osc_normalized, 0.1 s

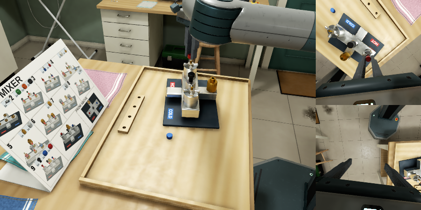R 476 -216 264, 0 0 -100, 0 100 0, 128. L 587 146 175, 0 1 -100, 91 -42 -1, 20. Base. Camera 300 1063 687, 33 -71 -63, -91 -42 0

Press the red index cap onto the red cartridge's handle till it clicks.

[0.000, 0.002, 0.001, 0.000, 0.000, 0.000, -1.00, 0.000, 0.000, 0.000, 0.000, 0.000, 0.000, 0.78, 0.000, 0.000, 0.000]
